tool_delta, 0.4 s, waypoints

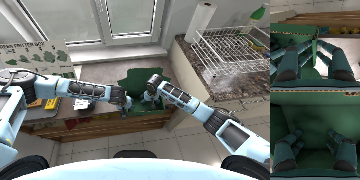R 95 639 335, 0 100 6, -100 0 -7, 68, tips 18 -42 132, 19 42 131, -19 42 131, -19 -42 131. L -49 595 285, 12 96 25, -99 14 -7, 9, tips 19 13 131, 19 -13 131, -19 -13 132, -19 11 131. Base. Head 0 56. Camera 1397, 0 83 56, 100 0 0

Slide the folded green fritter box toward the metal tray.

R501499509500499500504t500500499i500503500m500500500r500500500 L499500501500500500491t500488495i500518492m500519492r500481492
